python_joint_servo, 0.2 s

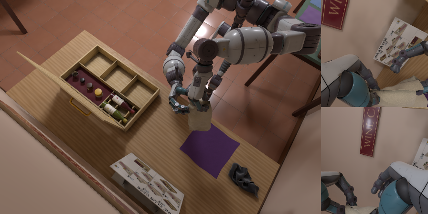R joints 62 7 -24 94 56 -21 79, 862 97 1283, 14 91 40, 99 -16 0, 42, tips 21 27 153, 30 89 155, 5 89 155. L joints 150 19 -118 74 83 -89 37, 854 154 1353, -12 57 -81, -99 -6 11, 0, tips 22 -50 152, 30 -69 154, 6 -68 153. Torso joints 480. Base. Camera 1327 168 2197, -37 -18 -91, -59 81 8
right.servo_j([1.087, 0.115, -0.411, 1.643, 0.975, -0.364, 1.374])
right.gripper.move(0.042)
right.move_thumb(0.021, 0.027, 0.153)
right.move_index(0.030, 0.089, 0.155)
right.move_middle(0.005, 0.089, 0.155)
left.servo_j([2.620, 0.329, -2.054, 1.297, 1.443, -1.553, 0.640])
left.gripper.move(0.000)
left.move_thumb(0.022, -0.050, 0.152)
left.move_index(0.030, -0.069, 0.154)
left.move_middle(0.006, -0.068, 0.153)
torso.move(0.480)
base.move(0.000, 0.000, 0.000)

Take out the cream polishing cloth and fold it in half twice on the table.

right.move_thumb(0.022, 0.026, 0.153)
left.move_thumb(0.023, -0.059, 0.149)
left.move_index(0.030, -0.061, 0.151)
left.move_middle(0.006, -0.067, 0.153)
